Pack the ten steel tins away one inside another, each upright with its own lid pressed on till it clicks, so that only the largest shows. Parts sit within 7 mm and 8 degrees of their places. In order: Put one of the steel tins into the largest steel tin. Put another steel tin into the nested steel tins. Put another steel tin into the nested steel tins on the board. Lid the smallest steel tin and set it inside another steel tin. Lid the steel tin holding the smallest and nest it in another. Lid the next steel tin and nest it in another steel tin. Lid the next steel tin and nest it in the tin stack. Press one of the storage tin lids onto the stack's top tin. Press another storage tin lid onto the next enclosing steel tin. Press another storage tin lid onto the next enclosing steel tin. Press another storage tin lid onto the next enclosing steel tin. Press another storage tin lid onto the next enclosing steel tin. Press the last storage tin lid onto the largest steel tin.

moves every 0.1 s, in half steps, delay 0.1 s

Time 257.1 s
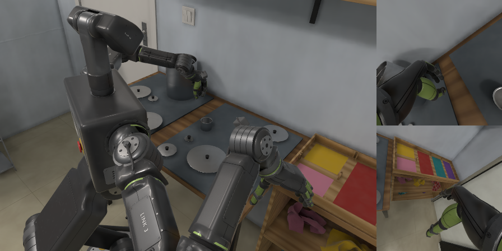C537 R557638361500600500598500518096t515488623i521606624m504606625r487607622l472604602e497626300 L519679554500600500436500423019t515470624i524436625m506437625r490460566l479461560e428624553

hold
B498497504
B492488516
B484476532
B476464547
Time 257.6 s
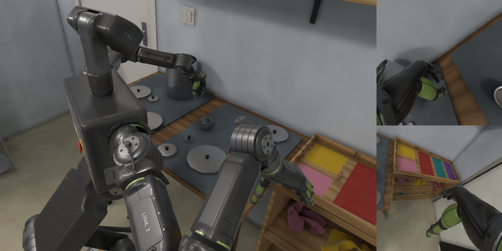C537 R558637362500600500598500519096t515488623i521606624m504606625r487607622l472604602e499626299 L516680554500600499437500422019t515470624i524436625m506437625r490460566l479461560e425624550

B471456558
B468451564
B468451565
B470454560
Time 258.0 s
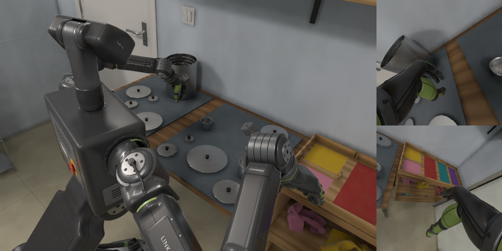C537 R564637359500600500594500535096t515488623i521606624m504606625r487607622l472604602e515627289 L492679542501600500451501413019t515470624i524436625m506437625r490460566l479461560e402624525

B475462551
B482472537
B490485521
hold
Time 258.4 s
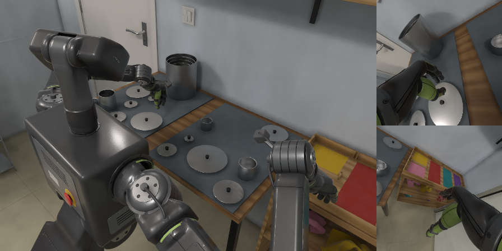C537 R571638358499600501587500549096t515488623i521606624m504606625r487607622l472604602e534626283 L471678528500600501465501406019t515470624i524436625m506437625r490460566l479461560e385624498

hold
hold
hold
hold
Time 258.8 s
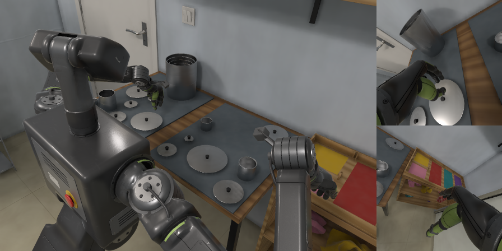C537 R571637361500600500586500550096t515488623i521606624m504606625r487607622l472604602e535626283 L469680529500600500466500406019t515470624i524436625m506437625r490460566l479461560e384624496

hold
hold
hold
hold
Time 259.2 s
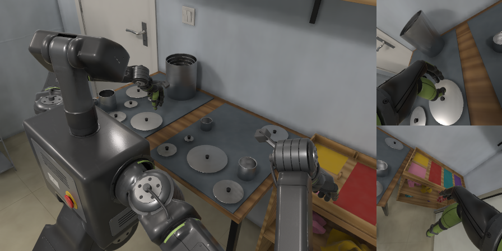C537 R571638360500600500587500550096t515488623i521606624m504606625r487607622l472604602e535626282 L470679528500600500466500406019t515470624i524436625m506437625r490460566l479461560e384624496

L515496486
L535494468
L555494451500502500500
L568494439500506500500
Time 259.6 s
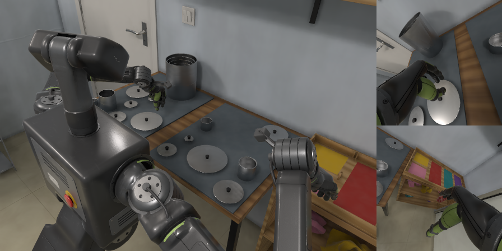C537 R571637360500600500587500550096t515488623i521606624m504606625r487607622l472604602e535626282 L473679525500600500466500406019t515470624i524436625m506437625r490460566l479461560e387624497

L579492432500512500500e574498511
L582492429500518500500e579496507
L580496430500520500500e580498503
L575504433500518500500
